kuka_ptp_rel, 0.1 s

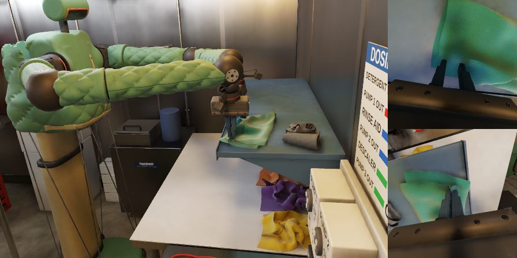R joints 94 49 -93 76 -78 87 -67, 927 -405 1279, -1 18 -98, -100 -7 0, 2. L joints 87 3 -82 66 73 -90 62, 936 -191 1270, 21 0 -98, 0 -100 0, 26. Torso joints 909. Base. Camera 1104 -1336 1646, -29 89 -34, 96 28 -8

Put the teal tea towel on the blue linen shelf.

R: GRIP(0.0)
L: PTP_REL {A1 -0.08, A2 0.03, A3 -0.02, A4 0.01, A5 -0.05, A6 0.04, A7 -0.01}
L: GRIP(24.0)
